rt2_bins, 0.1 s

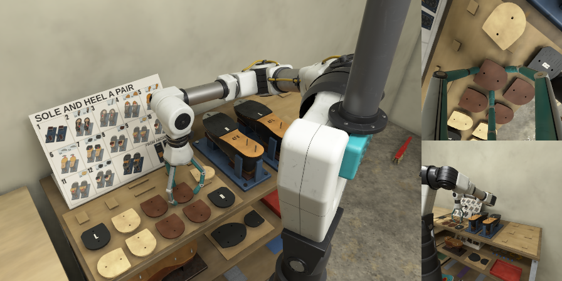R 414 -67 23, 1 0 -100, -95 32 0, 69, tips 0 -40 199, 36 21 199, -36 21 200. Base. Camera -67 510 823, 42 -66 -62, -84 -54 0

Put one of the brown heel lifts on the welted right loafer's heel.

0 127 126 137 128 128 128 175 128 128 128 128 128 128 128 128 128 128 128 128
